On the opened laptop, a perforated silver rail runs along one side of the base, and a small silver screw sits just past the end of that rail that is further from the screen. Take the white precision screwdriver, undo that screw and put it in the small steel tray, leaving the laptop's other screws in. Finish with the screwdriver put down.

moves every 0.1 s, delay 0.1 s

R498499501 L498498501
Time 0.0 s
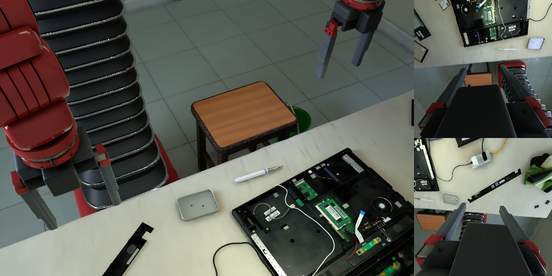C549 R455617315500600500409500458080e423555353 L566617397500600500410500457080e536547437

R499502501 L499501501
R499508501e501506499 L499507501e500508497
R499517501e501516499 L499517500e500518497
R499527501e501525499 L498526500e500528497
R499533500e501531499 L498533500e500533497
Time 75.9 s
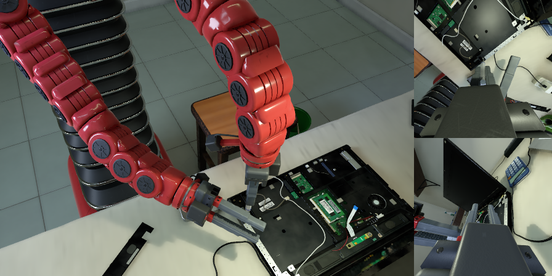C549 R525665330588516456469591471024e430630389 L521664350499600500508500400010e497569385

L501503502500427499500
L501503501500427499500
L501502501500427499500
L501502501500426499500
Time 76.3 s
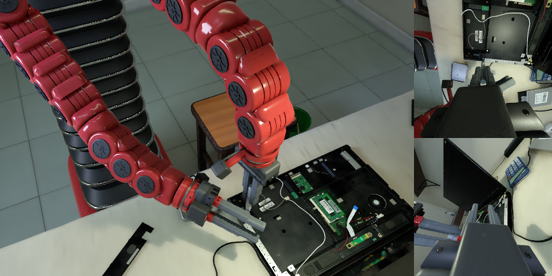C549 R525665330588516456469591471024e430630389 L521664350499600499576500435010e494574386

L501503501501426499500
L500503501500438500500
L500503502500459500500
hold
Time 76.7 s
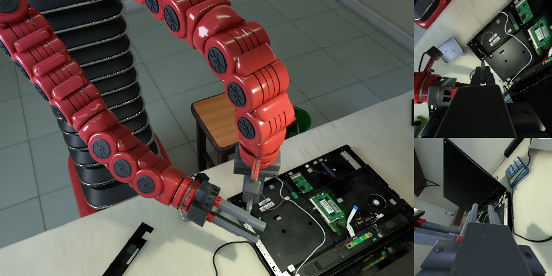C549 R525665330588516456469591471024e430630389 L521664350499600499600501502010e493576387

hold
hold
hold
hold
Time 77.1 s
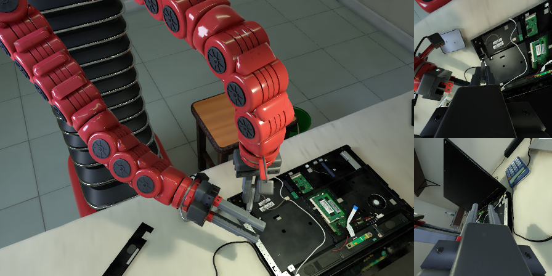C549 R525665330588516456469591471024e430630389 L521664350500600499599501513010e493577387

L499499502
L499495502500504500500
L499495502500523500500
L499495502500546500500
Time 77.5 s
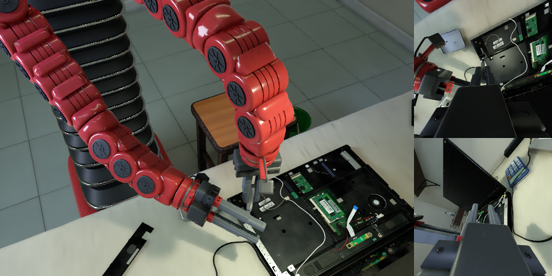C549 R525665330588516456469591471024e430630389 L521664350499600499600501508010e493575387

L499496502500564499500
L499497502500573499500
L499498501500577500500
L499498501500578500500e509490497
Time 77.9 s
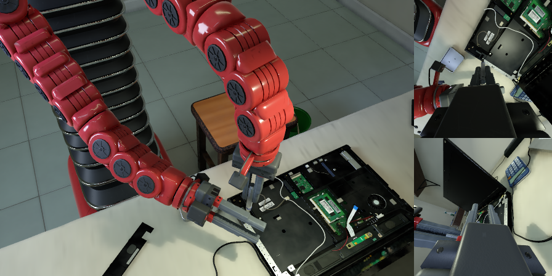C549 R525665330588516456469591471024e430630389 L521664350499600500575500433010e493573386

L500497500500579500500
L500497501499578500500
L499498502500579500500
L499498501500578500500
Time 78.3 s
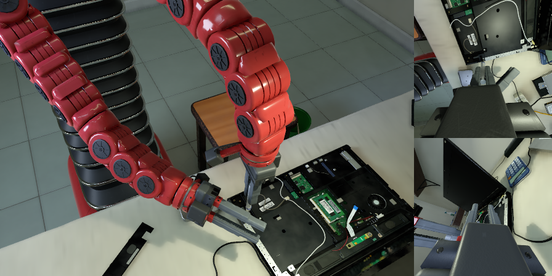C549 R525665330588516456469591471024e431630389 L521664350500600500511500401010e496568385

L500497501500578500500
L499499502500578500500
L500499502500579501500
L500498501500579501500
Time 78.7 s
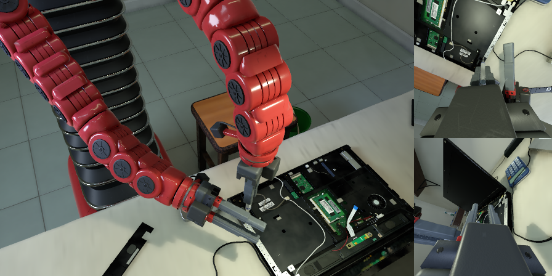C549 R525665330588516456469591471024e431630389 L521663350500600500434500425010e500565385

L499498502500579500500
L499498501500578500500
L499498501500578500500
L500498500500578500500
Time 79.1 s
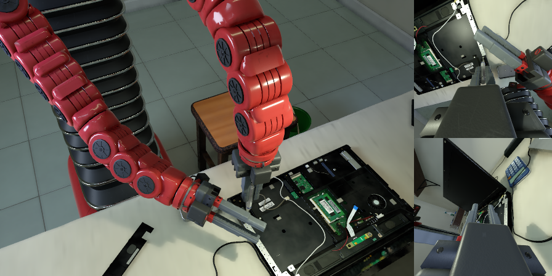C549 R525665330588516456469591471024e431630389 L521663350500600501400500499010e502564385

L499499500500579500500
L499499501500579500500
L499499501500579501500
L499498501500579501500
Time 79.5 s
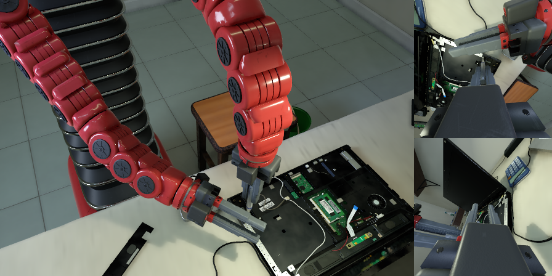C549 R525665330588516456469591471024e431630389 L521663350501600501432500574010e503564387

L498498501500579501500
L498499500499579501500
L498500500499578501500
L498501501499574501500
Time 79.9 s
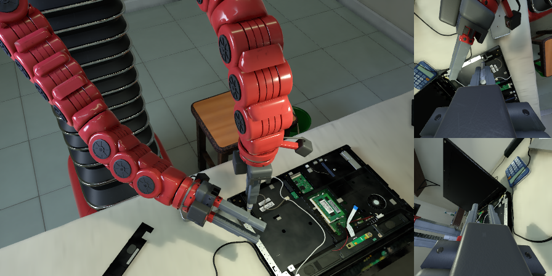C549 R525665330588516456469591471024e431630389 L521663350501600501509499600010e505568390

L498500500499555500500
L499499500499533500500
hold
hold
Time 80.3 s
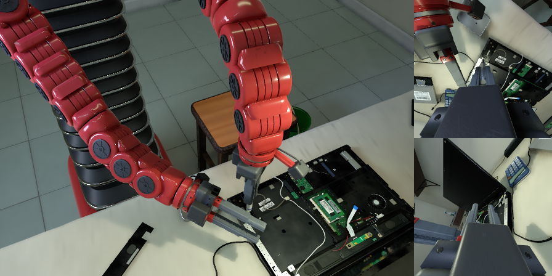C549 R525665330588516456469591471024e430630389 L521664350501600499554500584010e506572393

hold
hold
L498499501500496500500
L498500501500478500500
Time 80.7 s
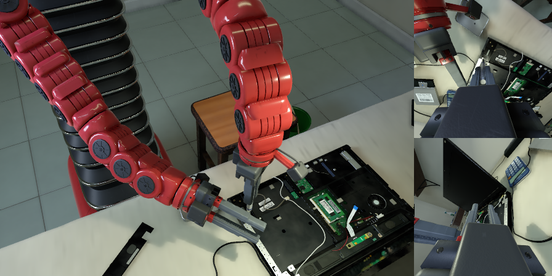C549 R525665330588516456469591471024e431630389 L521664350501600499554500584010e507572393

L499502501500457500500
L499503501500441500500
L500504500500432500500
L499505501500429500500
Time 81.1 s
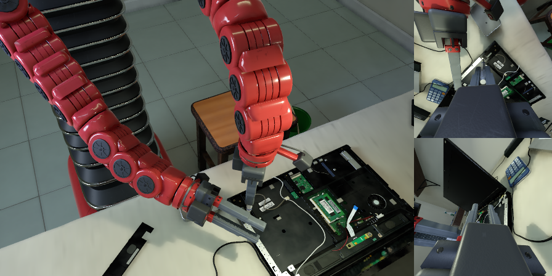C549 R525665331588516456469591471024e431630389 L521664350500600499497501600010e506569391

L499505501500427500500
L500504500501427500500
L500504500501427500500
L500504501501427500500
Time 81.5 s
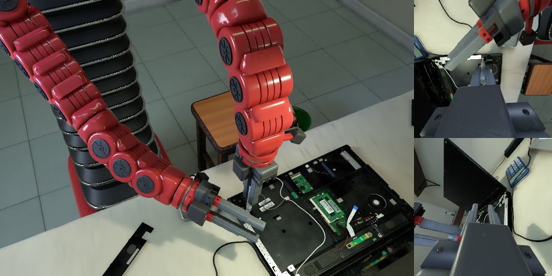C549 R525665331588516456469591471024e431629389 L521664350500600500435500576010e505567387

L499504501500426499500
L499503502500426499500
L500503501501426499500
L500503501501427499500
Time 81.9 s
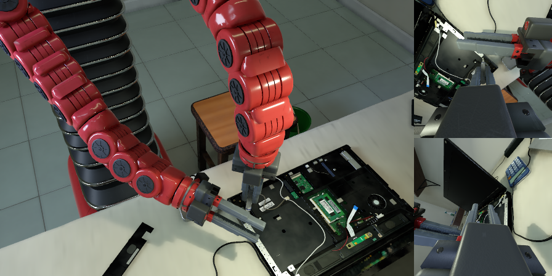C549 R525665331588516456469591471024e431630389 L521664350500600500400500509010e503566386

L500504502501427500500
L500503502500427499500
L500503502500427499500
L500503502501427499500
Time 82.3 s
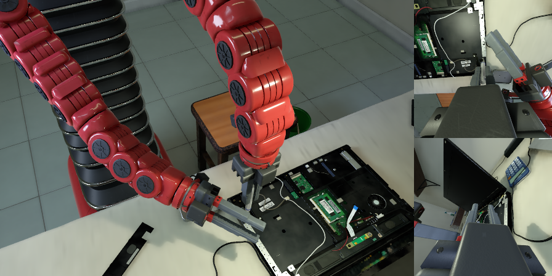C549 R525665331588516456469591471024e431630389 L521664350499600500423499437010e501566385

L500503502501426500500
L500503502501426500500
L500503502500426500500
L500503503500427499500
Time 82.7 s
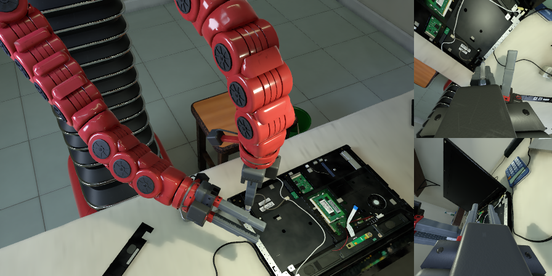C549 R525665330588516456469591471024e431630389 L521664350499600500489500401010e498569385

L500503502500427499500
L500503502501427500500
L501503502501426500500
L501502502500426500500
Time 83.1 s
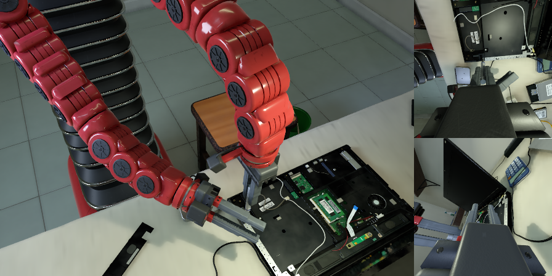C549 R525665330588516456469591471024e431630389 L521664350499600500562501421010e494574386

L501502502500426499500
L500502501500427499500
L500502502501430499500
L500502502500448499500
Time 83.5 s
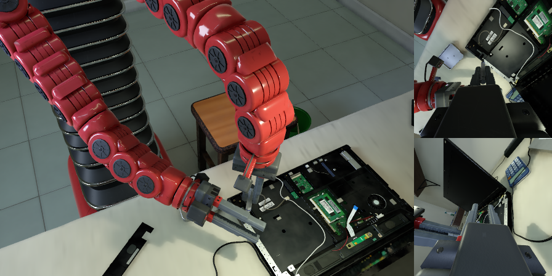C549 R525665330588516456469591471024e431630389 L521664350499600499600501496010e493576387

hold
hold
hold
hold
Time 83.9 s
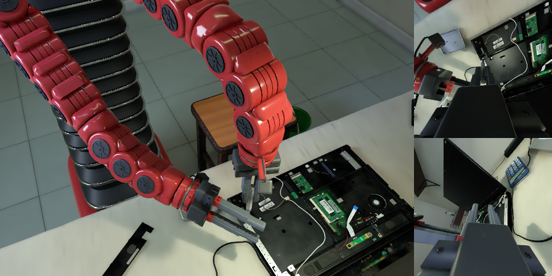C549 R525665330588516456469591471024e431630389 L521664350500600499599500513010e492576387

hold
L500499502
L500496502500504500500
L500495502500523500500
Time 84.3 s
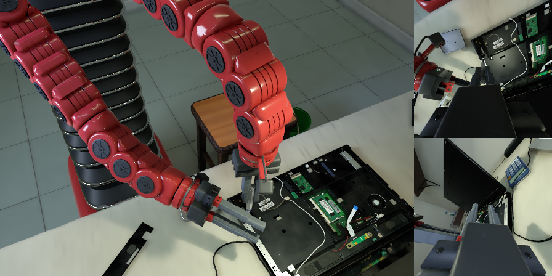C549 R525665330588516456469591471024e431630389 L521664350500600499599500513010e492576387

L499495502500546500500
L498496502500564500500
L498498502500573500500
L499498501500577500500
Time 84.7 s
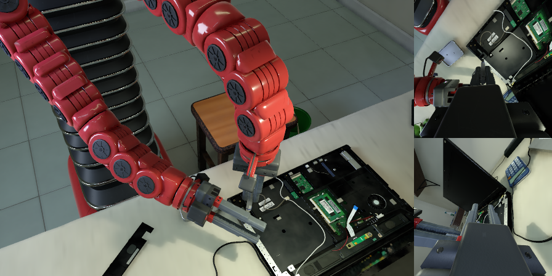C549 R525665330588516456469591471024e431630389 L521664350499600499591500459010e493574387

L500498501500578500500
L500497500500579500500
L500497501500578500500e513486496
L499498502500579500500
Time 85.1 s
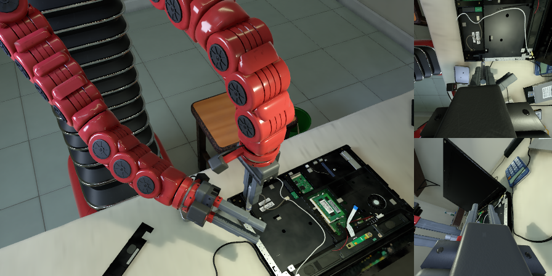C549 R525665330588516456469591471024e431630389 L521664350499600500531500405010e495570385

L500498502500578500500
L500497502500578500500
L500498502500578501500
L500499502500579501500
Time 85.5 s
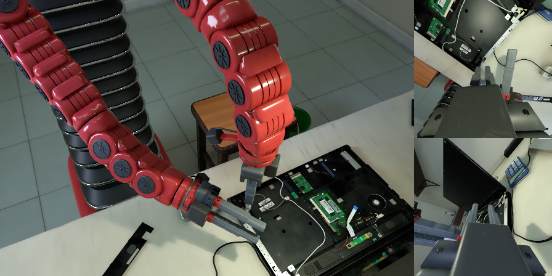C549 R525665330588516456469591471024e430630389 L521664350500600501451501413010e499565385

L500498501499579501500
L499498501499579500500
L499498501500578500500
L499498501500578500500
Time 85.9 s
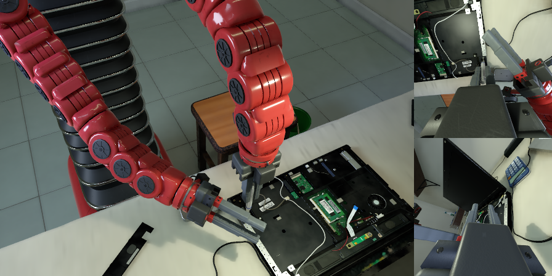C549 R525665330588516456469591471024e430630389 L521663350500600501402500478010e502563385

L499498500500578500500
L499499501500579500500
L499499501500579500500
L499499501500579500500
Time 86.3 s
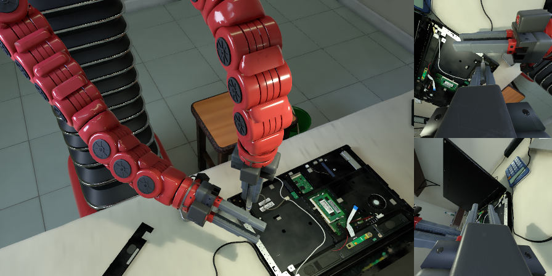C549 R525665330588516456469591471024e430630389 L521663350501600501418500558010e503564386

L498499500500579501500
L498499501500578501500
L498499501499578501500
L499499500499579501500
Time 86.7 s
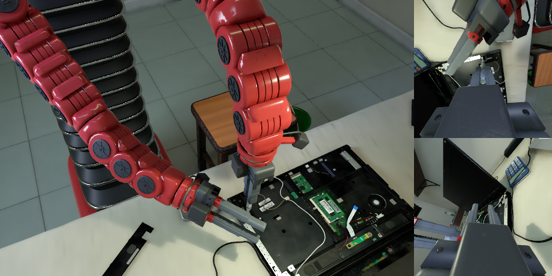C549 R525665330588516456469591471024e430630389 L521663350501600500488500599010e505566389

L498500500499575501500
L498500501499556501500
hold
L499499501499514500500
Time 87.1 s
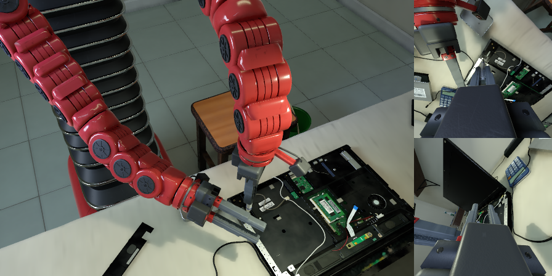C549 R525665330588516456469591471024e430630389 L521664350500600499551500586010e507571393

hold
hold
hold
L499499501500496500500
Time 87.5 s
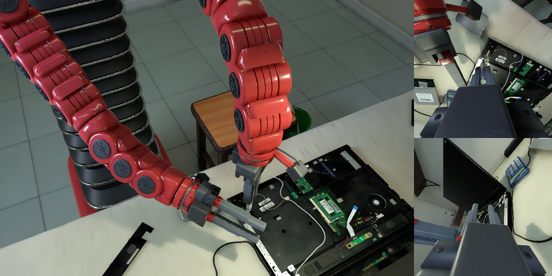C549 R525665330588516456469591471024e431630389 L521664350500600499555501584010e507571393

L499500500500478500500
L499502500500458500500
L499504500500441500500
L498505500500432500500
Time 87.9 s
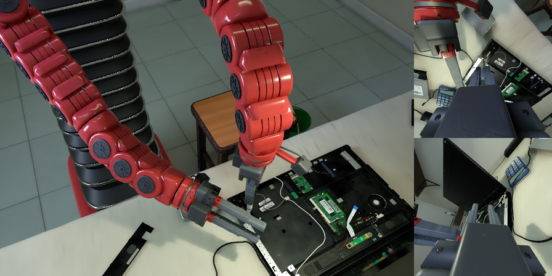C549 R525665331588516456469591471024e430630389 L521664350500600499524501597010e506570392

L499505501501428500500
L499504501501427500500
L499504501501427500500
L499504501500427500500
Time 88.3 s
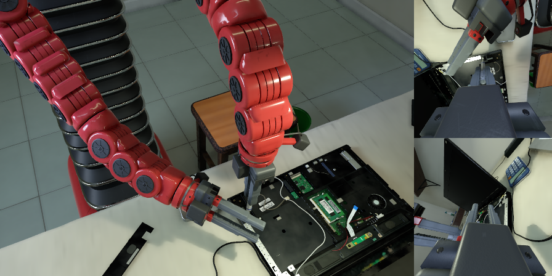C549 R525665331588516456469591471024e431630389 L521664350500600500451500587010e505567388

L499503502500427499500
L499503501501427500500
L499503501501427500500
L499503501501427500500
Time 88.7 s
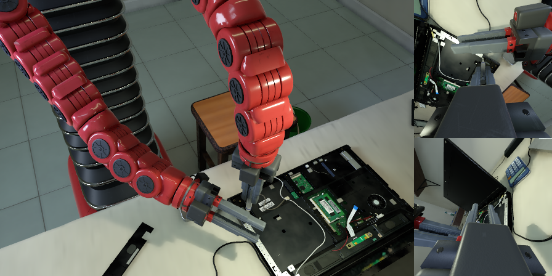C549 R525665330588516456469591471024e431630389 L521664350499600500404499528010e503566386

L499503502500427499500
L500503502500427499500
L500503502501426499500
L500503502501426500500
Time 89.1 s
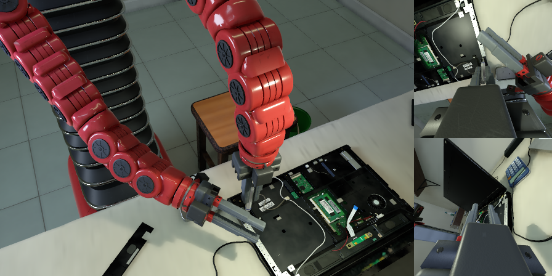C549 R525665330588516456469591471024e431630389 L521664350499600500417499444010e501566385

L500503502501426499500
L499503502501427499500
L500503502501427499500
L500503502501427500500
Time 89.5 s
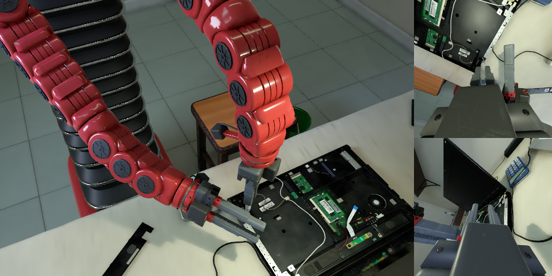C549 R525665330588516456469591471024e431630389 L521664350499600500470500405010e499568385

L500503503500427500500
L500503503500426499500
L500503502501426499500
L500503502501426499500
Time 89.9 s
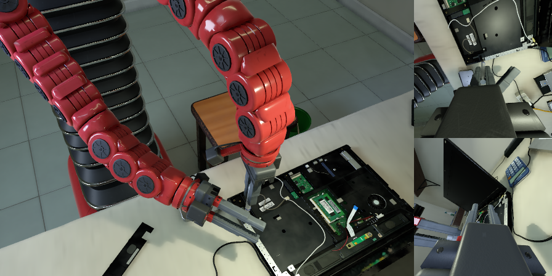C549 R525665330588516456469591471024e431630389 L521664350499600499546500411010e495572386

L500503502501427499500
L500503502500427499500
L500502501500427499500
L500502502500430499500
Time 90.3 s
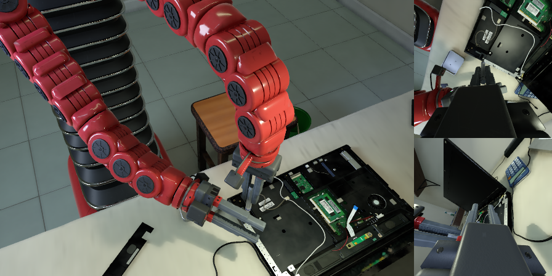C549 R525665330588516456469591471024e431630389 L521664350499600499595501468010e493576387

L500502502500448499500
hold
hold
L499502502501495500500
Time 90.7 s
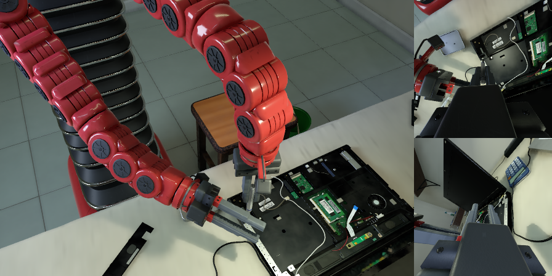C549 R525665330588516456469591471024e431630389 L521664350500600499599500512010e492576387

hold
hold
L499502502500500500500
hold
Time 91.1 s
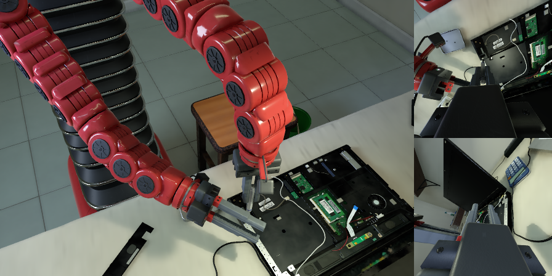C549 R525665330588516456469591471024e431630389 L521664350500600499599500514010e492576387

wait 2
L499499502
L499496502500504500500
L499495502500524500500
L499495502500546500500
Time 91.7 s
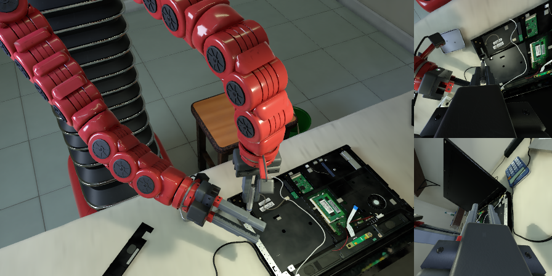C549 R525665330588516456469591471024e431630389 L521664350500600499599500512010e492575387

L498496502500565500500
L498498502500573500500
L498498501500577500500
L499498501500578500500e509490495
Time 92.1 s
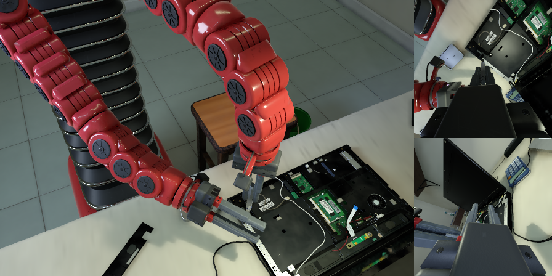C549 R525665330588516456469591471024e430630389 L521664350499600499587500450010e493573387

L500497500500579499500
L500497501500579500500
L499498502500579500500
L500498501500578500500
